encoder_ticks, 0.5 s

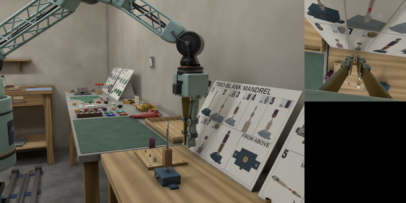R joints 38 60 64 0 55 -39, 818 -622 63, 1 -1 -100, 1 -100 1, 13. Torso joints 176. Camera 394 -1458 346, 32 94 -15, 95 -32 0
2484,2733,2777,2048,2677,1604,13,176

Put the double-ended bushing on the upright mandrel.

2499,2705,2758,2052,2731,1588,4,176
